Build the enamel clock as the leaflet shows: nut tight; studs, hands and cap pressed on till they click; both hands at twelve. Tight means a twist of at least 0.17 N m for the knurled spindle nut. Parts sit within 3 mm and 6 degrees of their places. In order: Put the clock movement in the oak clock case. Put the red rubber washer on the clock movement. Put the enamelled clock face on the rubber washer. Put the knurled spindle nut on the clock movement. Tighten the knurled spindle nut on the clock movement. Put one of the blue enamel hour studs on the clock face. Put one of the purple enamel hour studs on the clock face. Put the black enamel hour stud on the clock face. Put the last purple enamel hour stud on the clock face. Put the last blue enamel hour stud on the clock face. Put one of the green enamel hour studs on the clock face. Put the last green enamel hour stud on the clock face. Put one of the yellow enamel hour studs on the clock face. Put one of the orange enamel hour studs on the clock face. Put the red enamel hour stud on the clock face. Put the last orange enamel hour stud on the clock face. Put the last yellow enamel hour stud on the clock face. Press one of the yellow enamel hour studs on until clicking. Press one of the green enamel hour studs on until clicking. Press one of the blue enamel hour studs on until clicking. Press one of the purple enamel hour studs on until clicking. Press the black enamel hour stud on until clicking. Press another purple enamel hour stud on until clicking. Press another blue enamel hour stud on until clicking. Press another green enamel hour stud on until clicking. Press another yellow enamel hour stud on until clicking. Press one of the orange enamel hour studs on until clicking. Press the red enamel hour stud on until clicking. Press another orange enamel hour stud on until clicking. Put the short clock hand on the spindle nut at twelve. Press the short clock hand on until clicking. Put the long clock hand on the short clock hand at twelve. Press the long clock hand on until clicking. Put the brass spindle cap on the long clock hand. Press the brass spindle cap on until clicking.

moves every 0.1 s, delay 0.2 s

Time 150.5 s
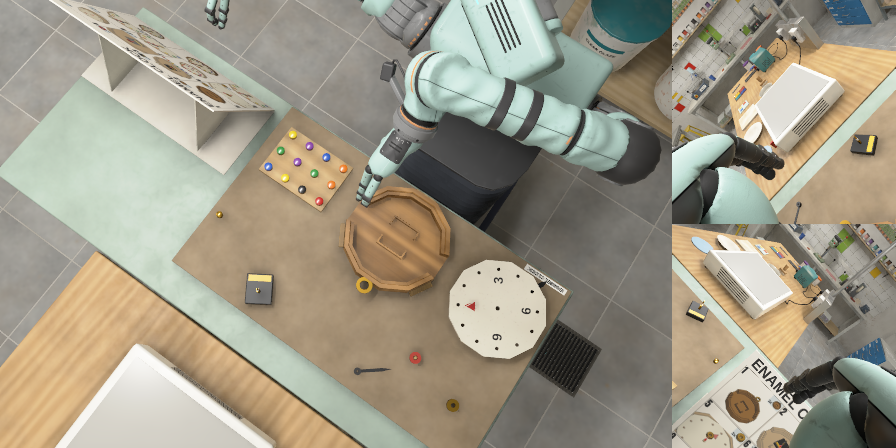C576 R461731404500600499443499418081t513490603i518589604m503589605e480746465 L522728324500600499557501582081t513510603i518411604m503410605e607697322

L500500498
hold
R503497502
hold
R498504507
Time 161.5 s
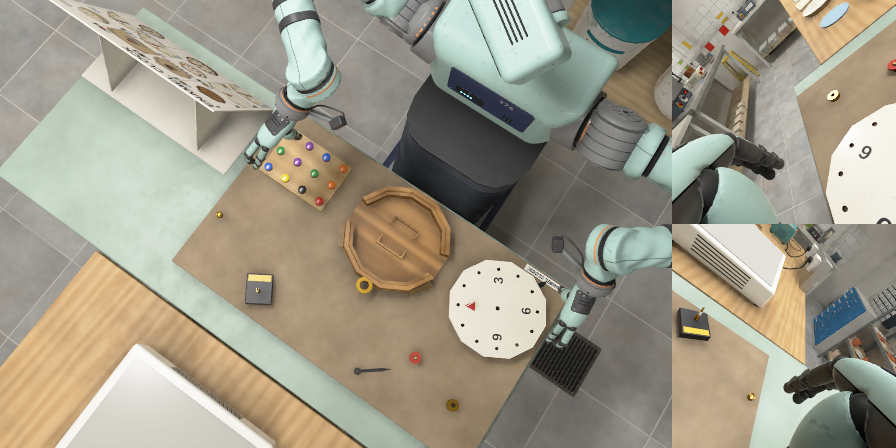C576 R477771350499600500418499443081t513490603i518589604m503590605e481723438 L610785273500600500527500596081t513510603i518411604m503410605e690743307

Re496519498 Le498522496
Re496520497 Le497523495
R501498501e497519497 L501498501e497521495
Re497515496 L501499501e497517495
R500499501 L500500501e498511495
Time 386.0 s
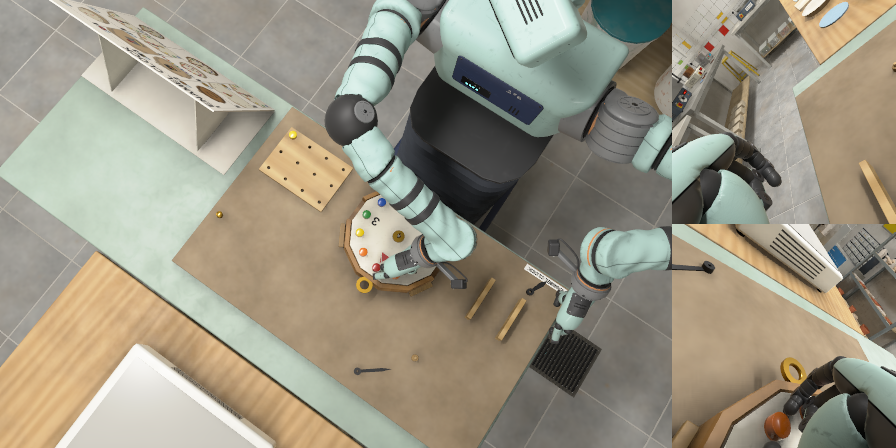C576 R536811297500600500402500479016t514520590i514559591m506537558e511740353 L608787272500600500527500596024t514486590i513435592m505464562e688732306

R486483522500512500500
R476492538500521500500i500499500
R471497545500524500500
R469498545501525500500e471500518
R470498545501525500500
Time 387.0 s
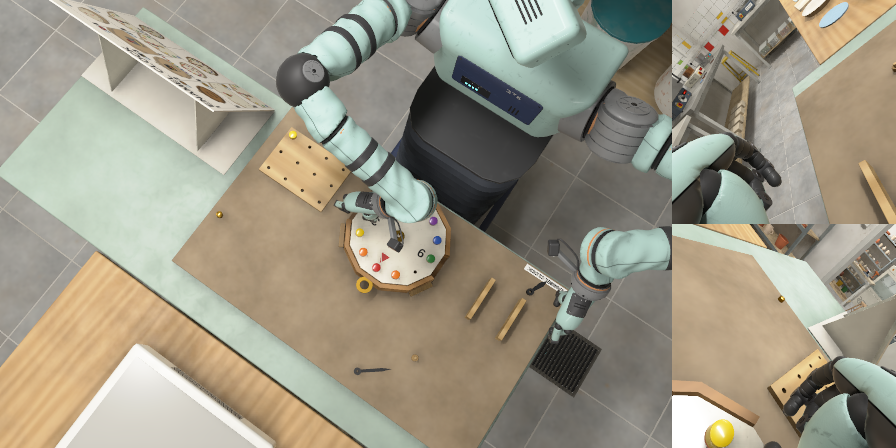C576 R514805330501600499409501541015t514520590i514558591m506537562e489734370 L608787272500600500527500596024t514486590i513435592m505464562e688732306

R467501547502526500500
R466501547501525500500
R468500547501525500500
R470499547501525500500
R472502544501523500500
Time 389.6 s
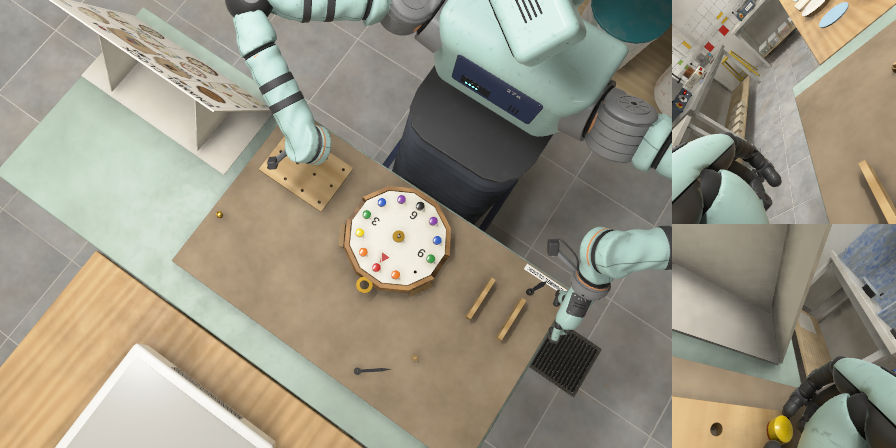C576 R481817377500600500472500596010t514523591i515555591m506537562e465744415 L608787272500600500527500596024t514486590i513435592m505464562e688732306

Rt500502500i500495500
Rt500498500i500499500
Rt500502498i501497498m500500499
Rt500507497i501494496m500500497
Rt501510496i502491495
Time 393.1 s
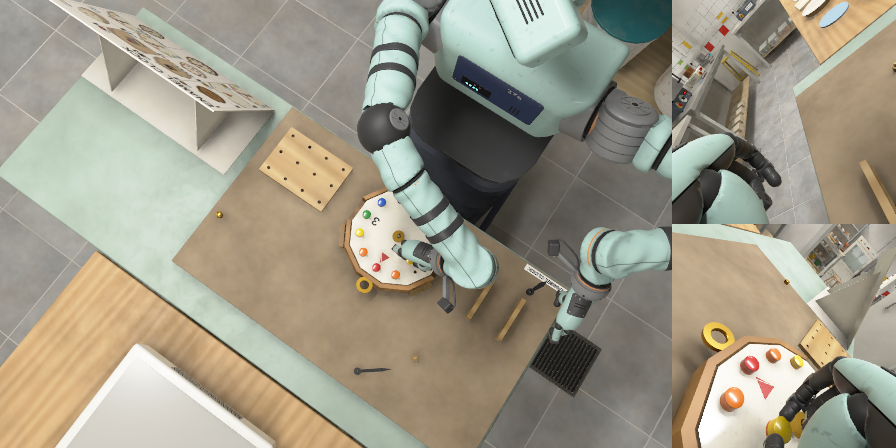C576 R544805302500600501416499554007t515525590i515551592m506538552e525739349 L608787272500600500527500596024t514486590i513435592m505464562e688732306

R501511499
Rt500509496i502491495
Rt500505498i501494497
Rt500504498i501495497
hold
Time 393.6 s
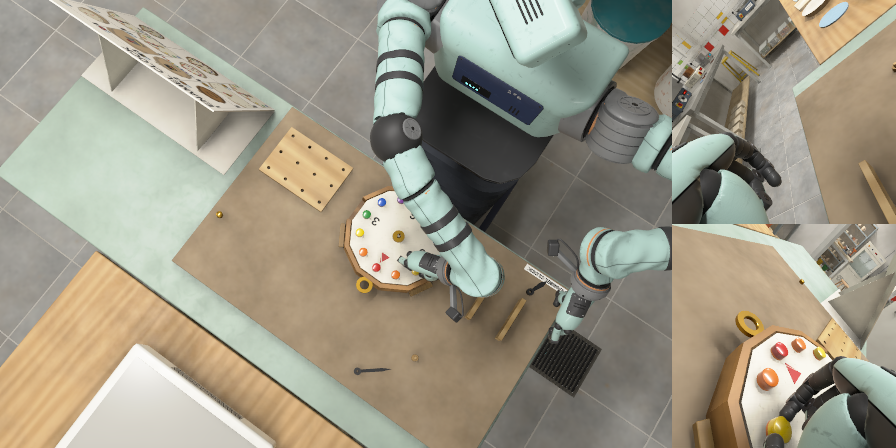C576 R547810298500600500414500551007t515525590i515551592m506538552e531744347 L608787272500600500527500596024t514486590i513435592m505464562e688732306

hold
Ri501495498
R498499502
hold
hold
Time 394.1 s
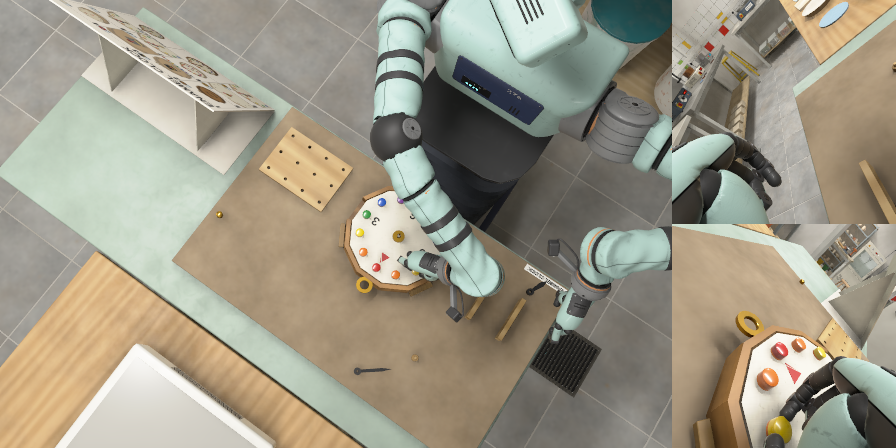C576 R547810298500600500414500551007t515525590i515551592m506538552e531744347 L608787272500600500527500596024t514486590i513435592m505464562e688732306

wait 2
R501498501
R501499500
R500500500
hold
R500499502i501494497
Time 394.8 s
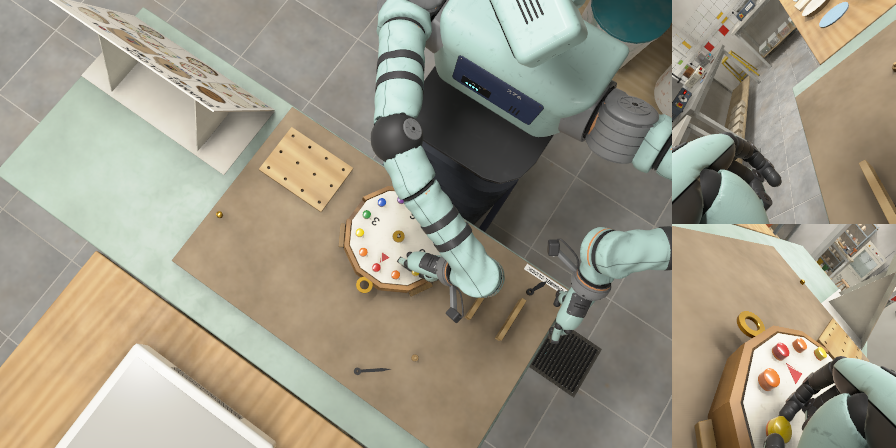C576 R547810298500600500414500551007t515525590i515551592m506538552e531745347 L608787272500600500527500596024t514486590i513435592m505464562e688732306

hold
R499499503
R498499502
hold
R500499501
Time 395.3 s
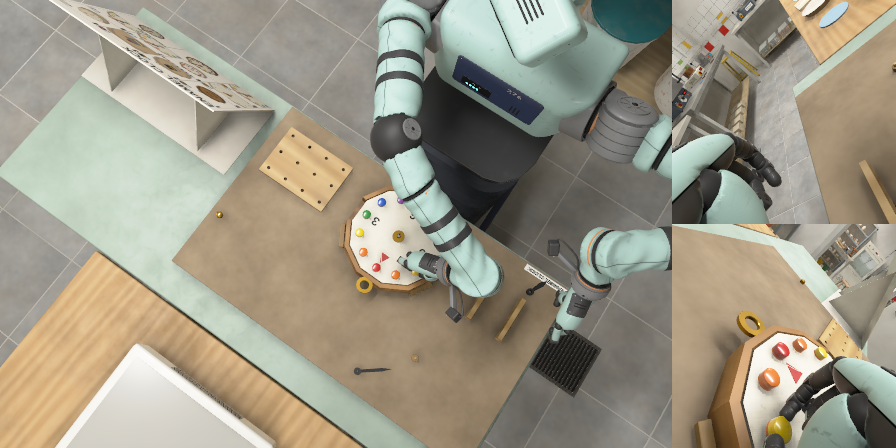C576 R546810298500600500414500551007t515525590i515551592m506538552e531745347 L608787272500600500527500596024t514486590i513435592m505464562e688732306

R500500502
R500501502
R501501501
hold
hold
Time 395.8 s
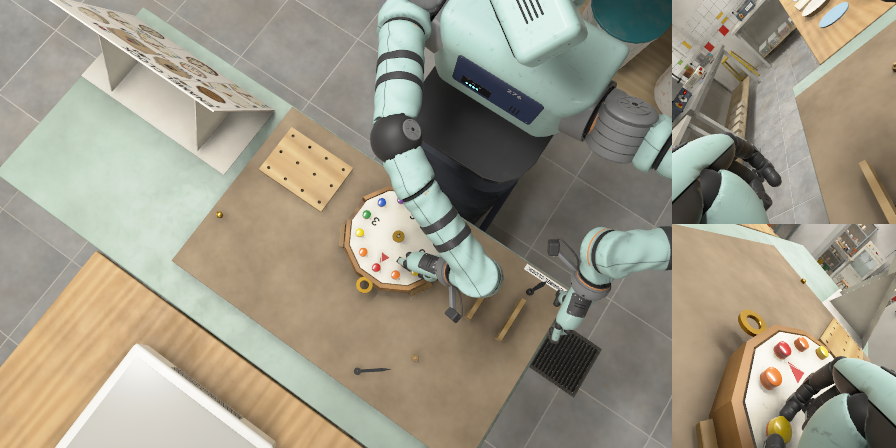C576 R546811298500600500414500551007t515525590i515551592m506538552e531745347 L608787272500600500527500596024t514486590i513435592m505464562e688732306

Ri501495498
Rt500501499i500498499
Rt500499500i500501500
Rt500498500
Rt500497500i500502500
R499499502t500497500i500502500
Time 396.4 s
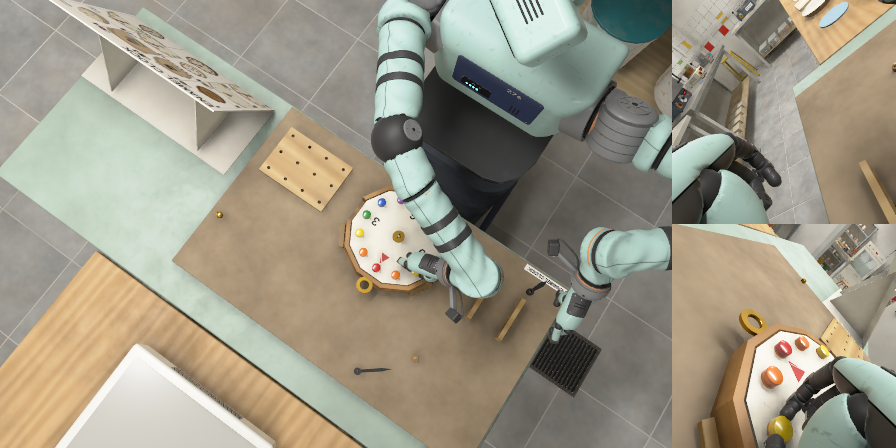C576 R547811298500600500414500551008t515524590i515552592m506538552e531745347 L608787272500600500527500596024t514486590i513435592m505464562e688732306

Rt499496500i499506500m500499502
Rt499498500m500499505
Rm500498506
Rm500499506
R500497502m499500505
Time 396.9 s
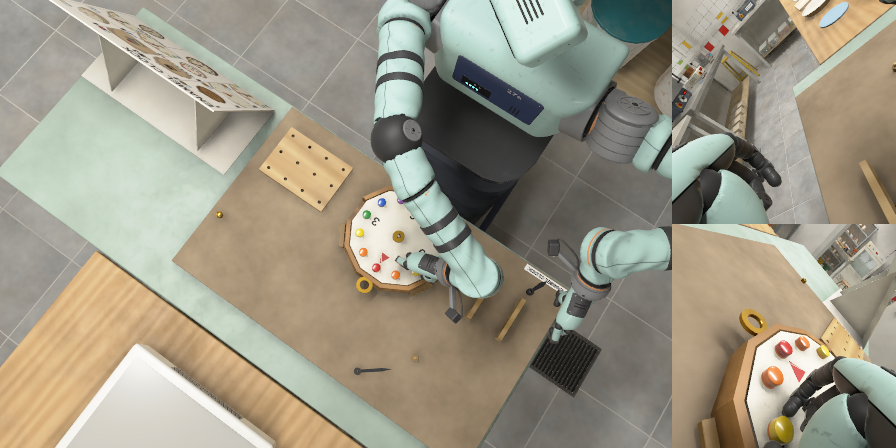C576 R546811298500600500414500551015t514520590i514558592m506537555e531745347 L608787272500600500527500596024t514486590i513435592m505464562e688732306

R500493502
R499489502m500500502
R500489502
R501490502m500500501
hold
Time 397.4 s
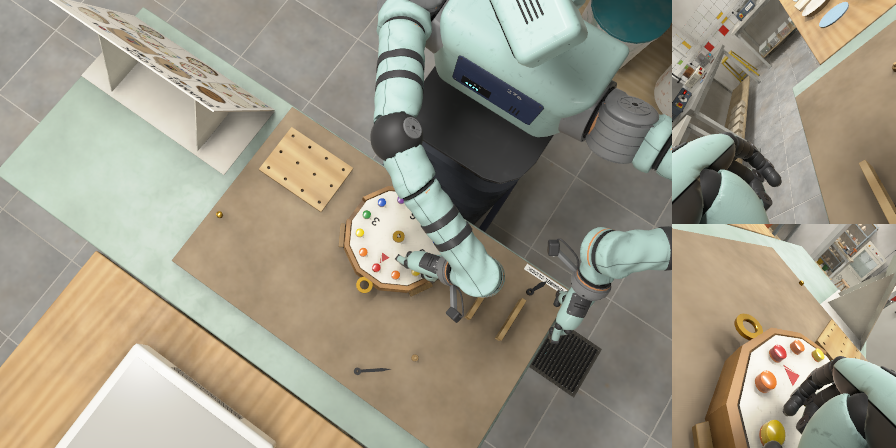C576 R547808298500600500414500551015t514520590i514559592m505536562e531743347 L608787272500600500527500596024t514486590i513435592m505464562e688732306

hold
hold
Rt501505500i501495500
R500498502
Ri501495500
Ri500495500
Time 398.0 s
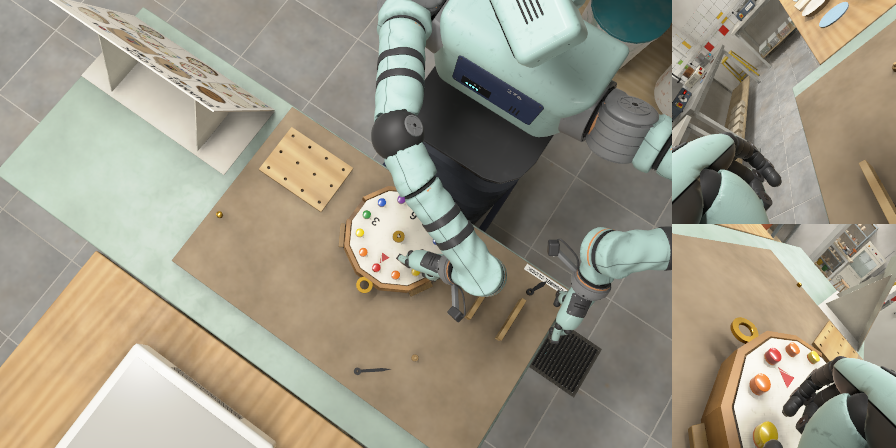C576 R547807298500600500414500551010t514523590i515555592m505536562e531742347 L608787272500600500527500596024t514486590i513435592m505464562e688732306

Rt500501500i500495500
Rt500501500i500495500
Rt500502500i501495500
Rt500503500i501495500
Rt500503500i501495499
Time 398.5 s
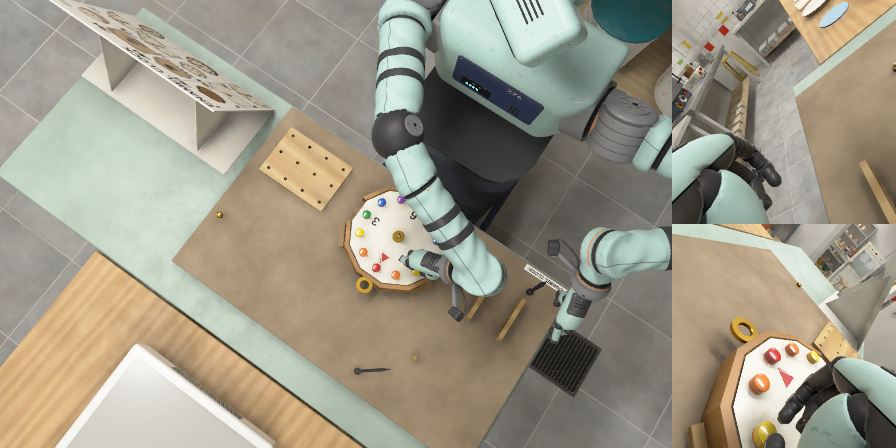C576 R547807298500600500414500551005t515526590i515549592m505536562e531742347 L608787272500600500527500596024t514486590i513435592m505464562e688732306

Rt500504500i500495499
Rt500504500
Rt500504500i500498500
Rt500504500
Rt500504500
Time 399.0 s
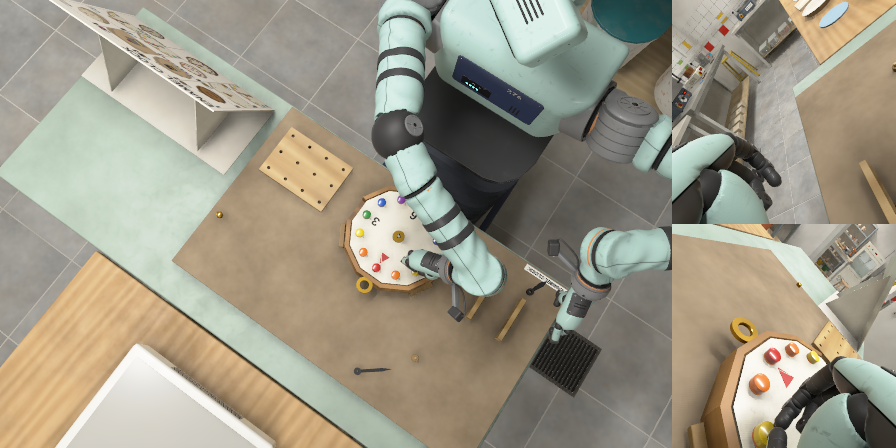C576 R547807298500600500414500551000t515531590i516543591m505536562e531742347 L608787272500600500527500596024t514486590i513435592m505464562e688732306

R500502502t500505500
R500508502t500501499i500498499
R499509502500499500500t501503498i501496498m500500499
R500505501t501505496i502493496m500500497
R500500500t501506497
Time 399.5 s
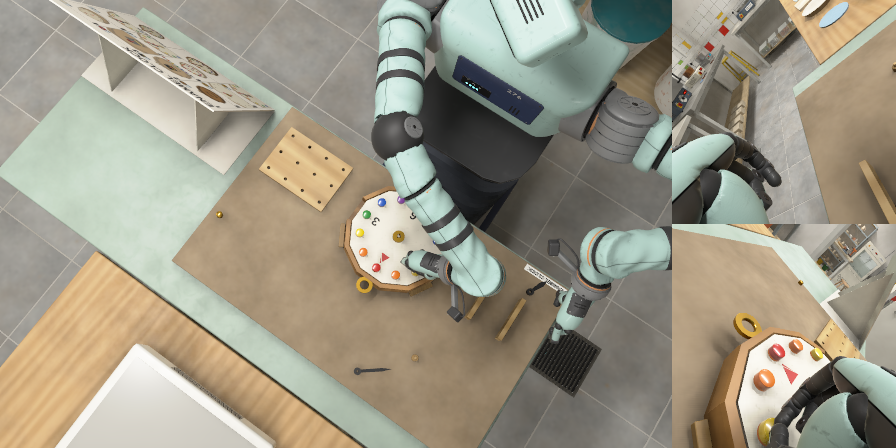C576 R547809298500600500414500551000t514534590i516543591m505536562e531743347 L608787272500600500527500596024t514486590i513435592m505464562e688732306

R501493500m500500497
R505488504m500500497
R512488512
R516493517m500500497
R518499518
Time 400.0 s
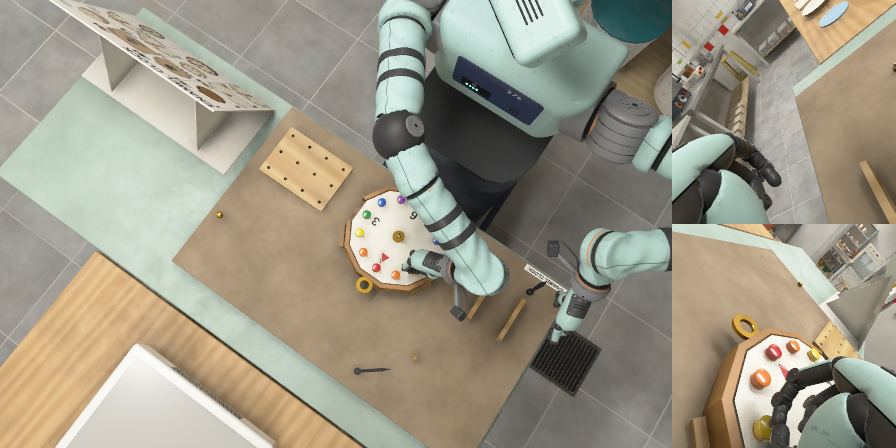C576 R549807299500600500414500551000t515534590i520540590m505537558e532742347 L608787272500600500527500596024t514486590i513435592m505464562e688732306

R514506513m500500498
R506511506m500500498
R501510502e500512498
Rm500501498
R499499502
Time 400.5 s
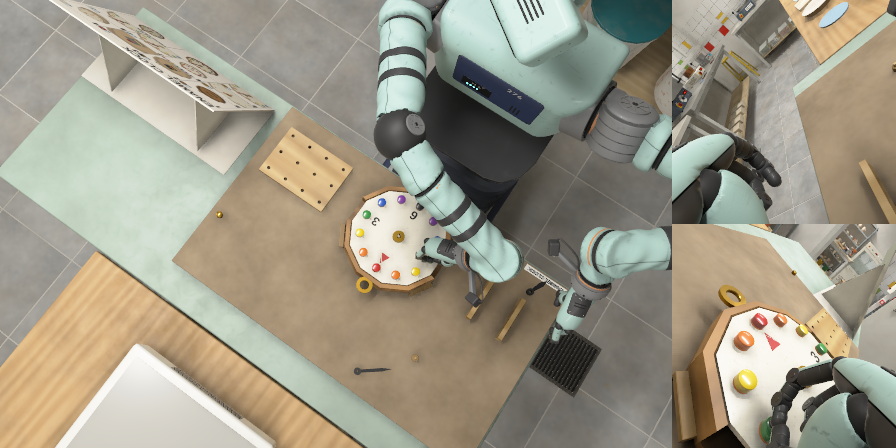C576 R555809305499600500414500551000t514534590i520540590m505537554e532742347 L608787272500600500527500596024t514486590i513435592m505464562e688732306

R499494502
R501490507
R506490516
R508494522
R508499524
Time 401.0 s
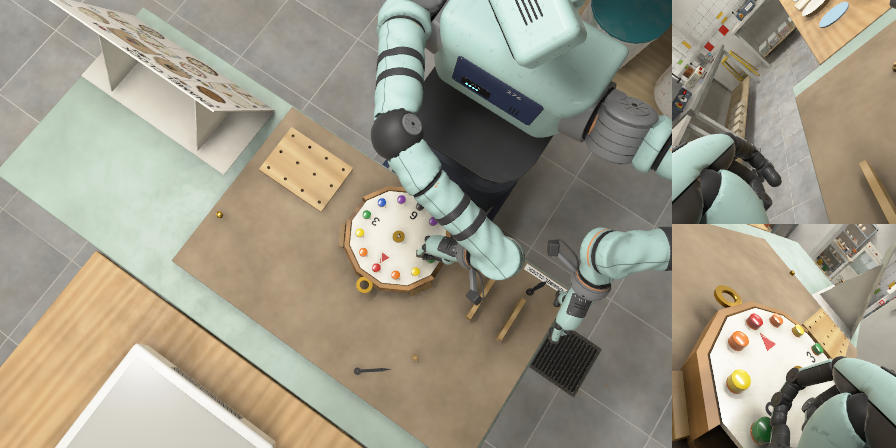C576 R556807308500600500414500551000t514534590i520540590m505538553e530741348 L608787272500600500527500596024t514486590i513435592m505464562e688732306

R506504519
R503509509
R500509503
hold
R499499502
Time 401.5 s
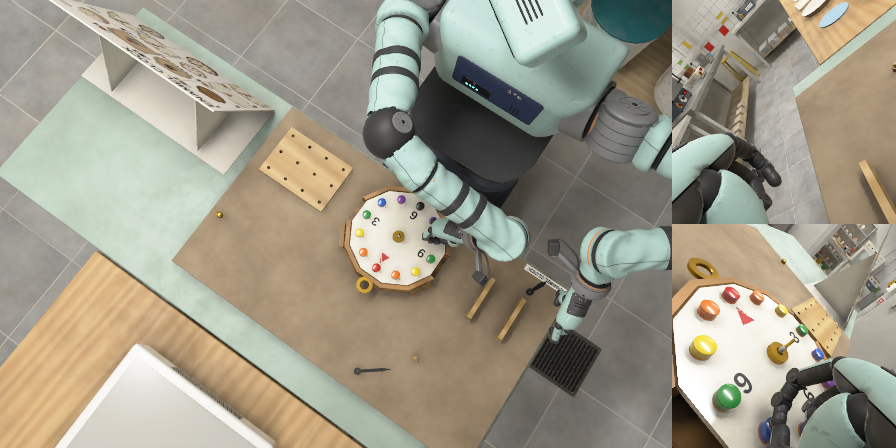C576 R559809315500600500414500551000t514534590i520540590m505538553e527742348 L608787272500600500527500596024t514486590i513435592m505464562e688732306

R499494501
R499490506
R497489517
R496493524
R496499526e484504503
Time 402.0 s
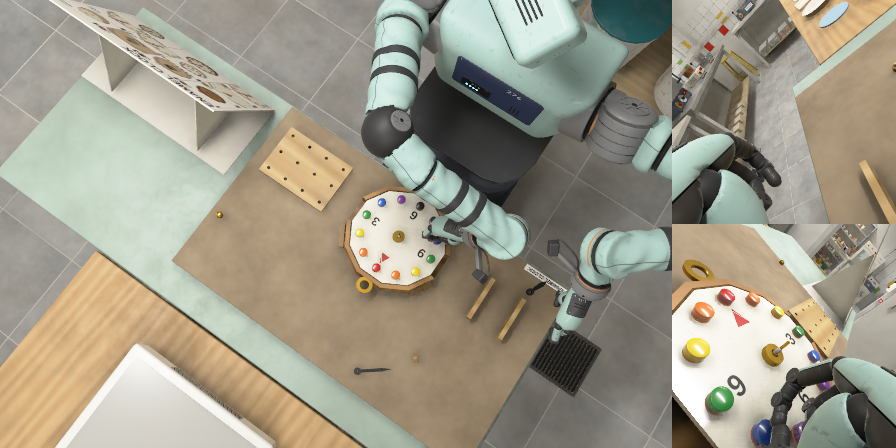C576 R559807317500600500414500551000t514534590i520540590m505538553e527741348 L608787272500600500527500596024t514486590i513435592m505464562e688732306

R497504519e488510501
R498510509
R500510503
R501505501
R501500501
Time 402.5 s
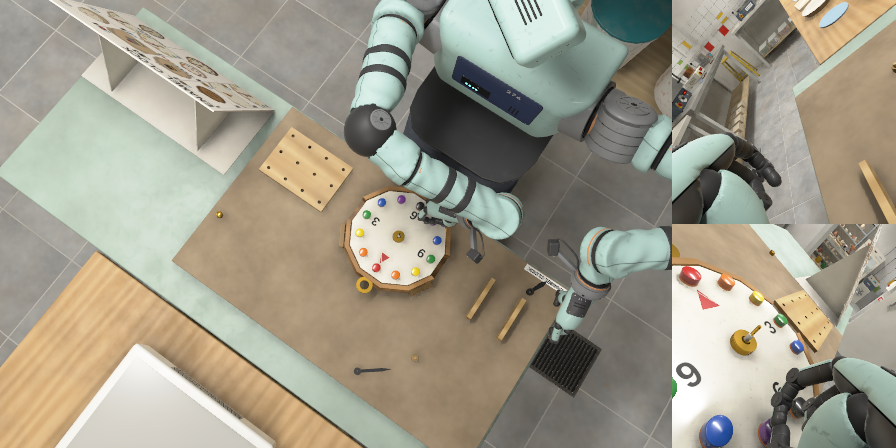C576 R557809325500600500414500551000t514534590i520540590m505538553e519743349 L608787272500600500527500596024t514486590i513435592m505464562e688732306

R501494500
R497490504
R491490513
R486495519
R484500521
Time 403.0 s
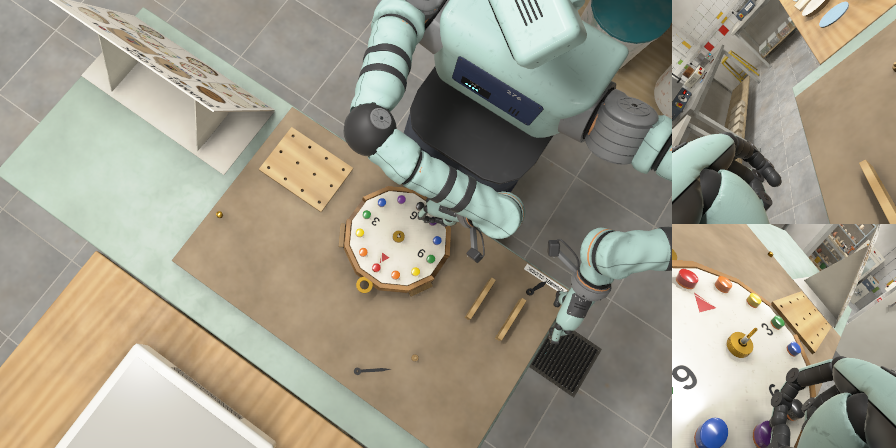C576 R556807327500600500414500551000t514534590i520540590m505538553e517741350 L608787272500600500527500596024t514486590i513435592m505464562e688732306

R488505516
R495509508
R499509502
R500504500
R500500501
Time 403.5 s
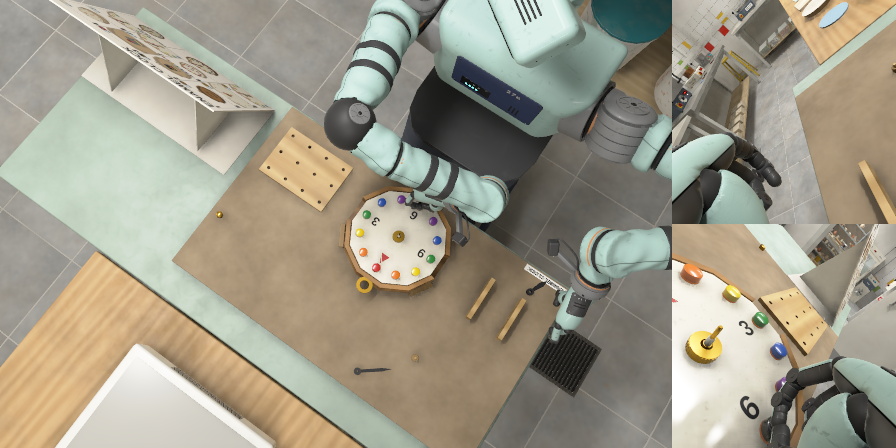C576 R551809334500600500414500551000t514534590i520540590m505538553e511743352 L608787272500600500527500596024t514486590i513435592m505464562e688732306

R500494501
R495490503
R486490507
R480494510
R477499510e479501511
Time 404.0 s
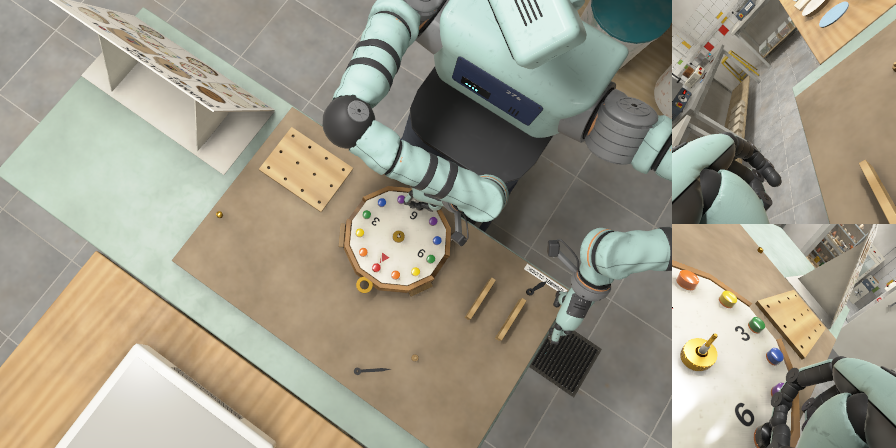C576 R548807334500600500414500551000t514534590i520540590m505538553e508740354 L608787272500600500527500596024t514486590i513435592m505464562e688732306

R481505507
R491510503
R499510502
R501505502
hold
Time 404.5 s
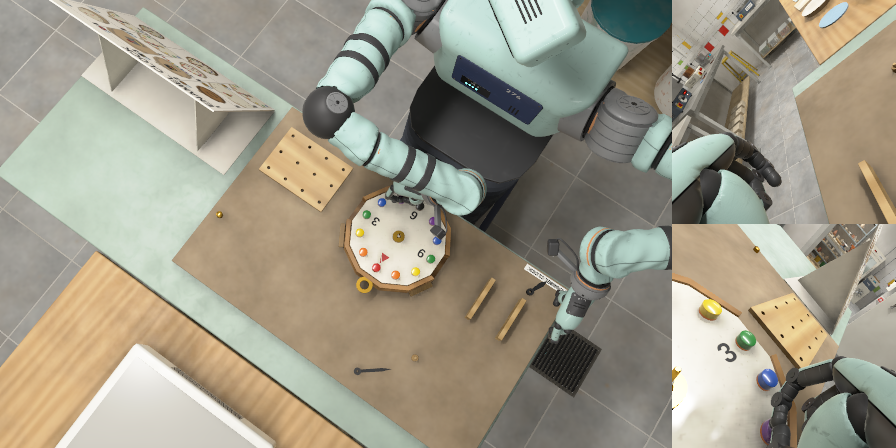C576 R541809337500600500414500551000t514535589i520540590m505538553e502742357 L608787272500600500527500596024t514486590i513435592m505464562e688732306

hold
R500498501
R499492501
R490490500
R481493499
R476497498
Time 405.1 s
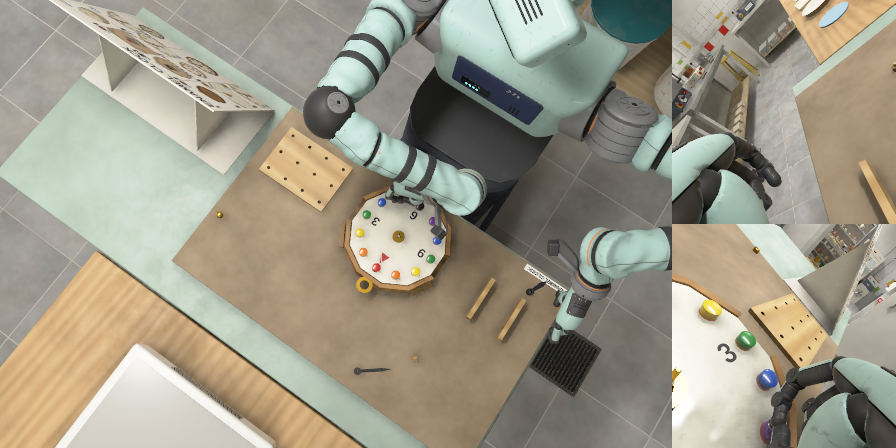C576 R540808337500600500414500551000t514534590i520540590m505538553e500740358 L608787272500600500527500596024t514486590i513435592m505464562e688732306

R477500498
R486505499
R495509501500500500500
R500507502
R500502502
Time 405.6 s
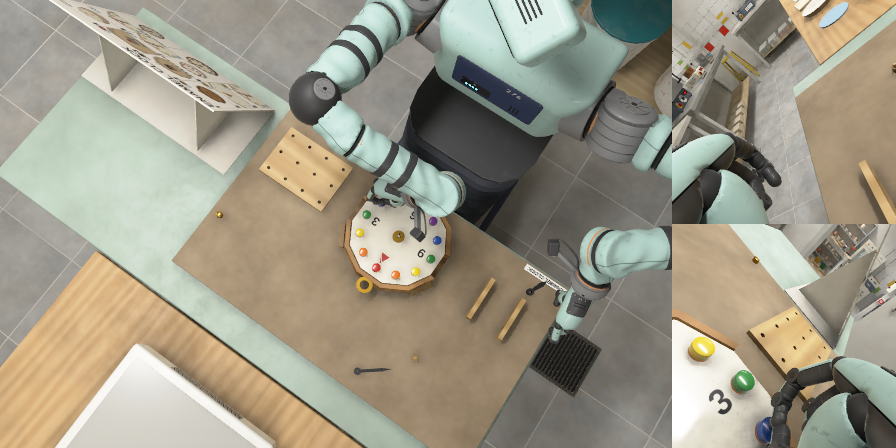C576 R530808336500600500414500551000t514534590i520540590m505538553e496739362 L608787272500600500527500596024t514486590i513435592m505464562e688732306

R500497502
R499491501
R491490495
R483493489
R481497487
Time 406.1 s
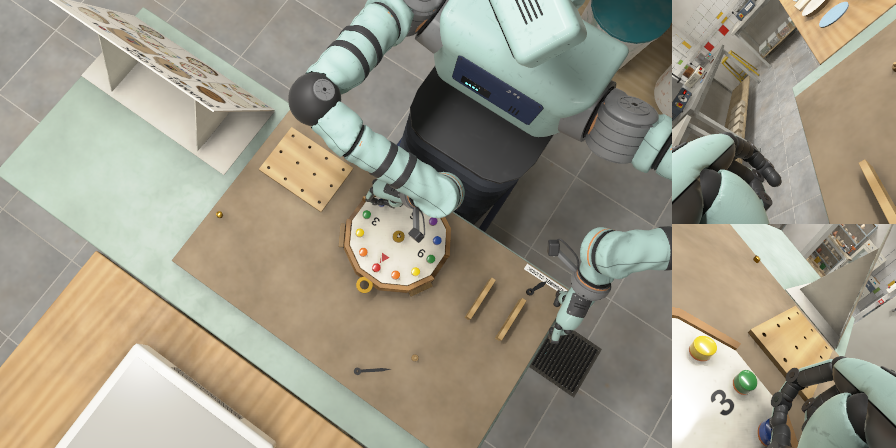C576 R530808335500600500414500551000t514534590i520540590m505538553e495738362 L608787272500600500527500596024t514486590i513435592m505464562e688732306

R482500488e497501502
R489505493e497508500
R497510498
R501507500
hold
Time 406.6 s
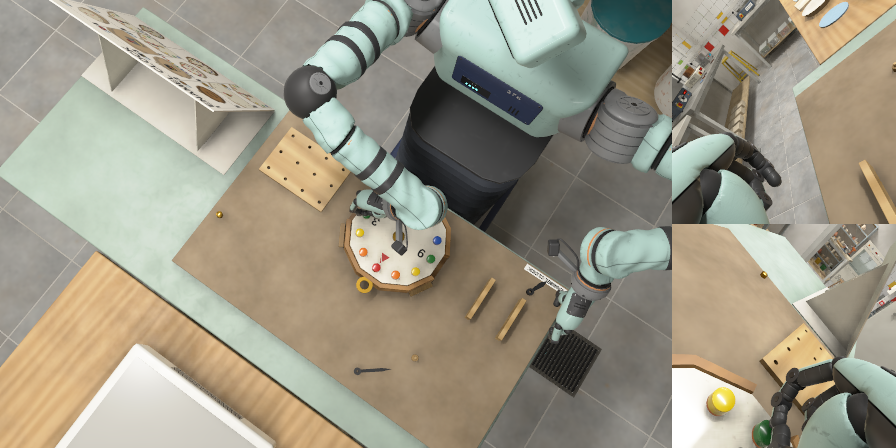C576 R522808329500600500414500551000t514534590i520540590m505538553e493739364 L608787272500600500527500596024t514486590i513435592m505464562e688732306

R500497501
R499491500
R496489492
R492491485
R492497482
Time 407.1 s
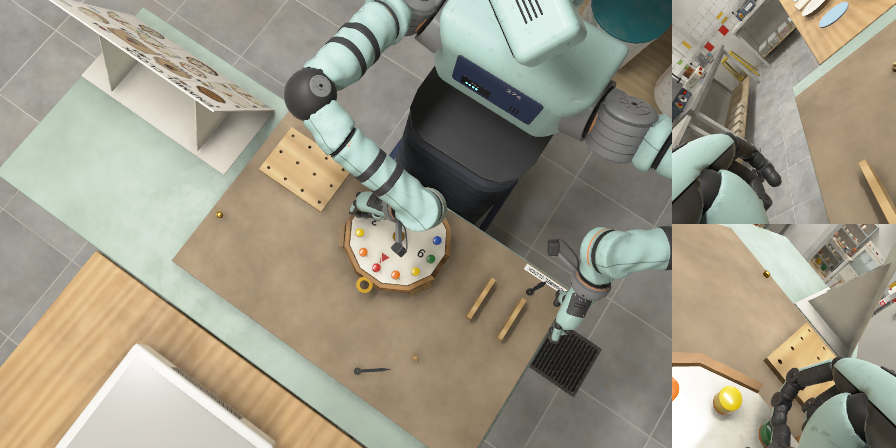C576 R521807328500600500414500551000t514534590i520540590m505538553e494737364 L608787272500600500527500596024t514486590i513435592m505464562e688732306

R493502482
R496507489
R499510498
R501507502
hold
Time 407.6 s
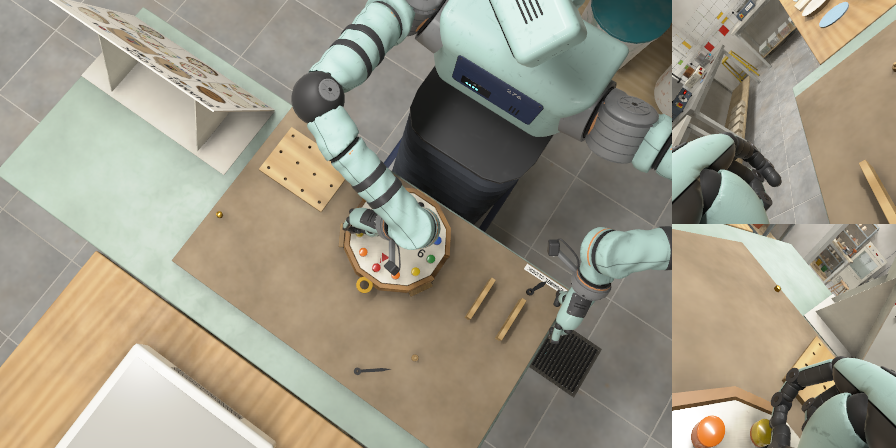C576 R518808320500600501414500551000t514534590i520540590m505538553e497737361 L608787272500600500527500596024t514486590i513435592m505464562e688732306

R500497502
R500492499
R501490490
R503492482
R504497479
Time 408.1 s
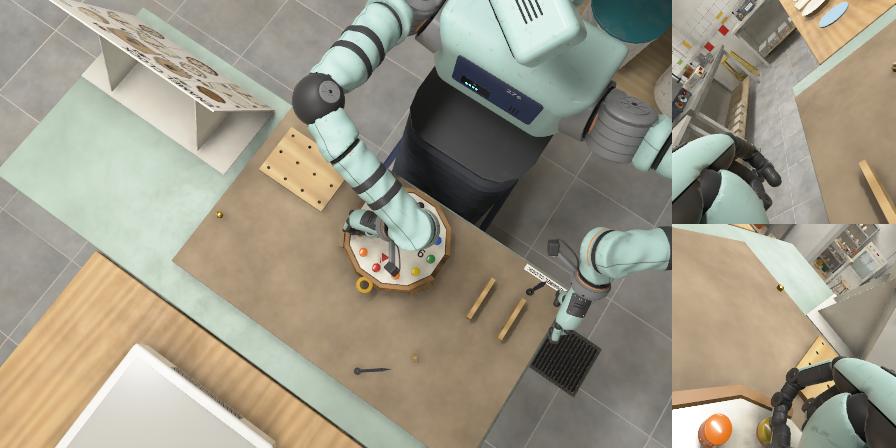C576 R518808318500600500414500551000t514534590i520540590m505538553e499737360 L608787272500600500527500596024t514486590i513435592m505464562e688732306

R504502480
R502507488
R500509497
R500506501
hold
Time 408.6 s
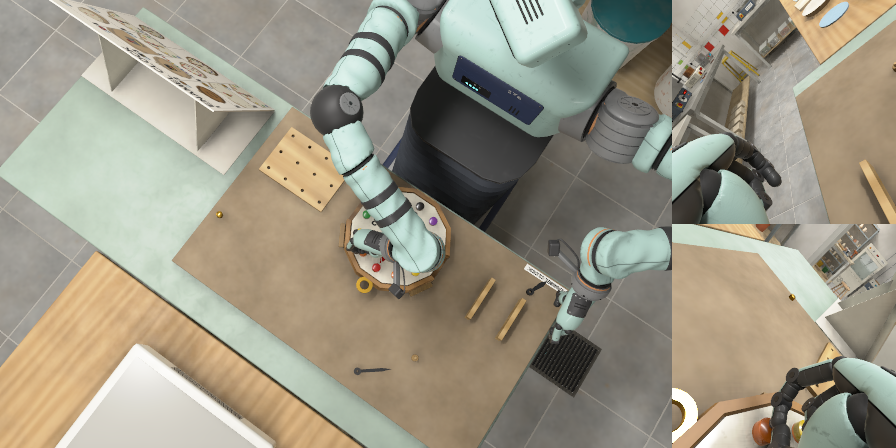C576 R520808309500600501414500551000t514534590i520540590m505538553e505739356 L608787272500600500527500596024t514486590i513435592m505464562e688732306

R500497502
R501491500
R506489493
R512492487
R515496483
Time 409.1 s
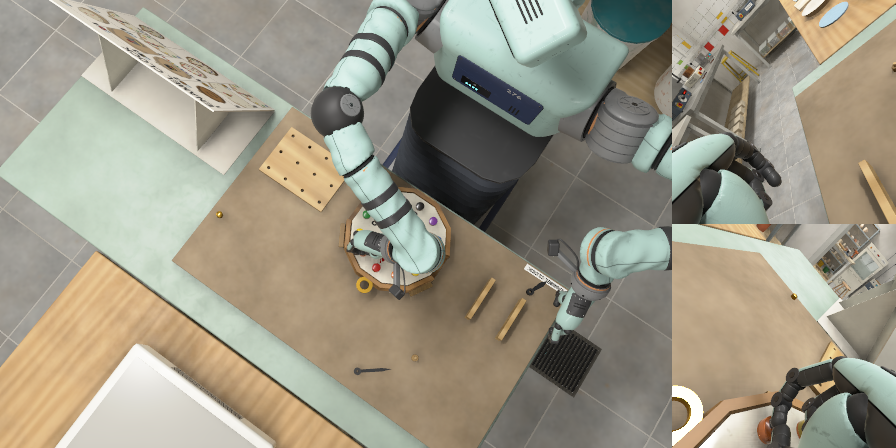C576 R520807308500600500414500551000t514534590i520540590m505538553e507738355 L608787272500600500527500596024t514486590i513435592m505464562e688732306

R514500483
R508507491e512514492
R502511499
R499508502
R499502502
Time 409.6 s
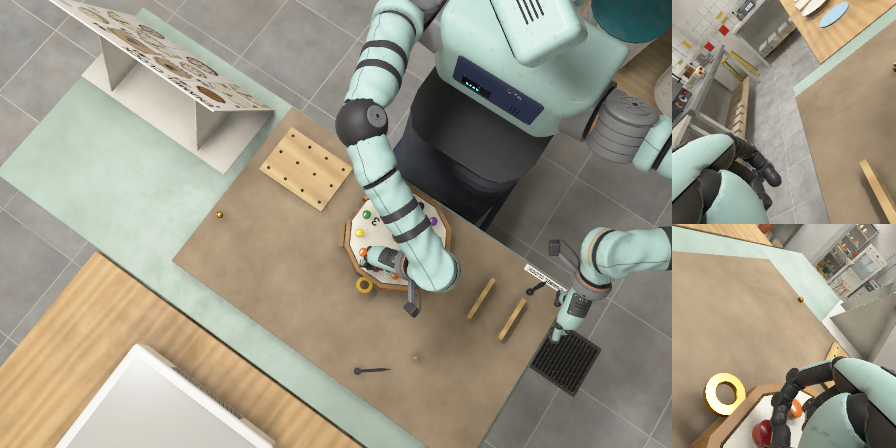C576 R527808300500600501414500551000t514534590i520540590m505538553e515741351 L608787272500600500527500596024t514486590i513435592m505464562e688732306

R499497501
R501491501
R509489498
R518492495
R522498494
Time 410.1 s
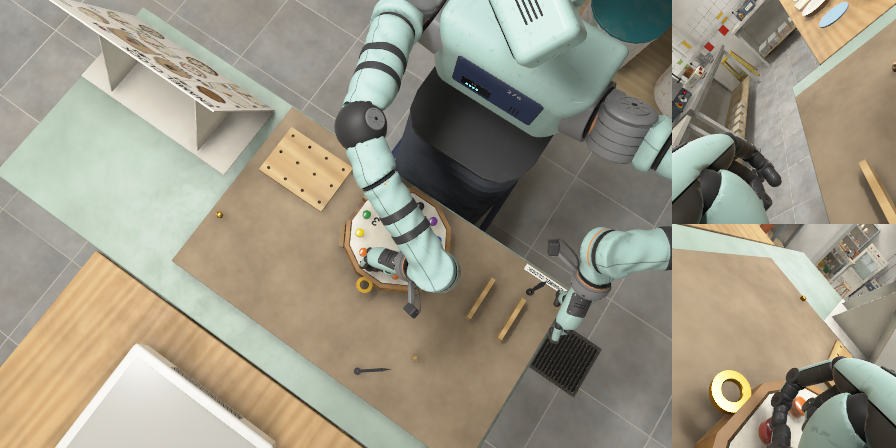C576 R527808300500600500414500551000t514534590i520540590m505538553e515741351 L608787272500600500527500596024t514486590i513435592m505464562e688732306

R521503495
R512507497
R502510499
R499507501
R499504502
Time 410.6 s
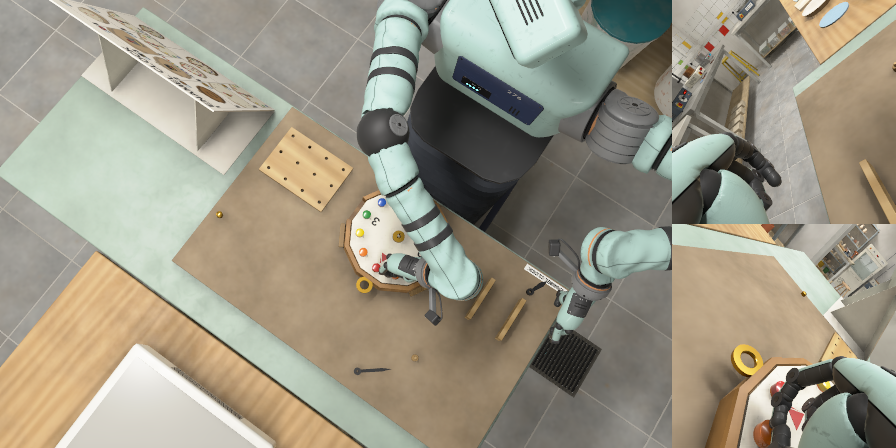C576 R536808297500600500414500551000t514534590i520540590m505538553e525743348 L608787272500600500527500596024t514486590i513435592m505464562e688732306

Ri498497499
hold
hold
Ri499496498
R499502504 L500498502500498500500t500498500i501503500
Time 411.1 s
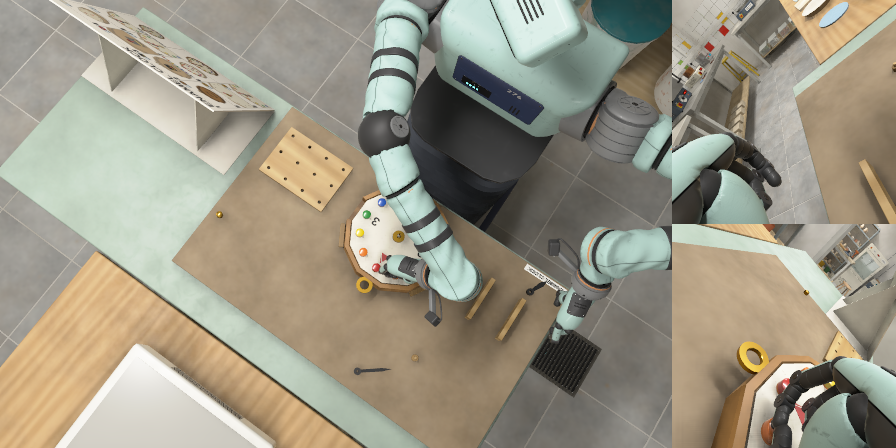C576 R536809296500600500414500551000t513534589i518541590m505538553e525744348 L608787272500600500527500596024t514486590i513435592m505464562e688732306

R498493506 L500500503500489500500t500496500i501505500
R495483510500498500500 L499501504500480500500i501505500
R483480523500493500500 L499502506500473500500t500497500
R471483537500489500500e451479522 L500503507500469500500t500498500e469483483
R466486544501487499500 L499504507499468499500t500498500
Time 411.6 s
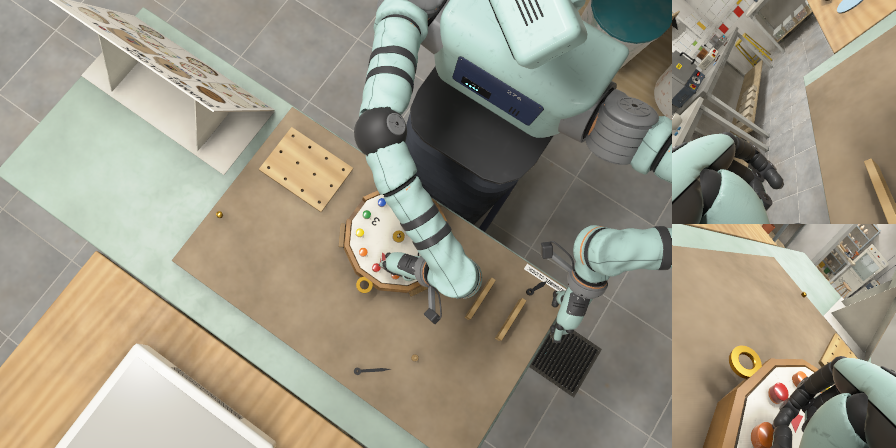C576 R534805299499600500412500548000t512534590i517541591m505538553e518738351 L608788273500600501506499600019t514483590i514440592m505464562e682729301

R466487544501487499500i501495497 L499504506499468499500t500501500i500502500
R466487543501487500500 L501505505500467500500t500496499i500506498m500500499
R467488542501487501500 L501506505500467500500t500499500i500501500m500499500
R468488542501487501500 L500505506500468499500i499498500m500500501
R468489543501486500500e465490547 L500504506500468499500i499497501m500500501
